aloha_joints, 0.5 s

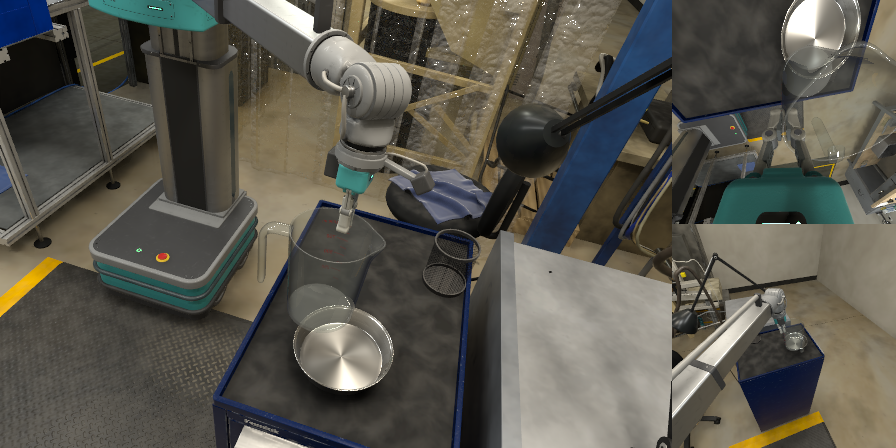R joints -50 272 272 -7 -86 -35, 736 781 188, 15 -2 -99, 99 -7 15, 2. Torso joints 792. Camera 1250 860 609, -76 -14 -63, -27 95 12
[-0.874, 0.272, 0.272, -0.128, -1.496, -0.620, 0.04, 0.792]

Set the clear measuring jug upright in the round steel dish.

[-0.850, 0.275, 0.275, -0.087, -1.460, -0.994, 0.01, 0.791]
